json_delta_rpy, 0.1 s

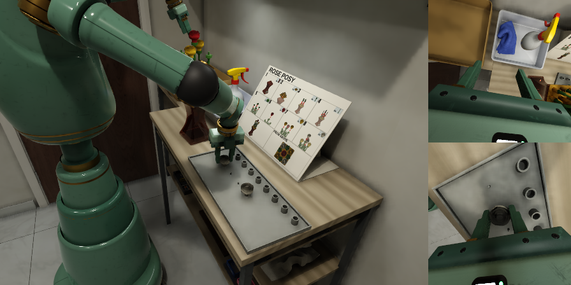R 433 -265 835, 1 10 -99, 96 -29 -2, 37. L 566 262 1162, 38 -4 -93, -12 -99 0, 70. Base. Camera -7 -906 1393, 45 72 -53, 85 -52 1

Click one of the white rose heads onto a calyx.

{"right": {"position": {"x": 0.9, "y": 0.5, "z": 15.2}, "rotation": {"roll": -0.1, "pitch": -0.2, "yaw": 0.5}, "grip": 0.25}}
